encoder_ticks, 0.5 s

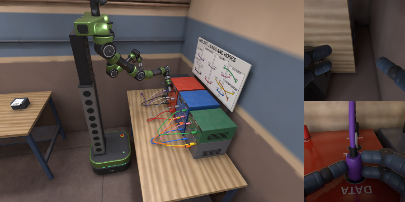R joints -26 41 49 -39 -100 -66, 664 -16 192, 12 0 -99, -2 100 0, 13, tips 0 -15 128, 12 16 130, -12 15 130. L joints 28 -3 125 -20 -83 -125, 462 432 281, 34 -6 -94, 17 99 0, 60, tips 0 39 138, 12 -38 139, -12 -38 139. Torso joints 754. Base. Camera 145 -1390 1061, 20 80 -56, 98 -21 4
1748,2513,2600,1601,906,1301,13,0,-15,128,12,16,130,-12,15,130,2366,2017,3475,1817,1103,623,60,0,39,138,12,-38,139,-12,-38,139,754,0,0,2048

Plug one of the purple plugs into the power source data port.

1747,2509,2606,1601,904,1299,28,0,-24,129,12,23,130,-12,23,130,2365,2018,3473,1816,1103,623,60,0,39,137,12,-38,138,-12,-38,138,754,0,0,2048
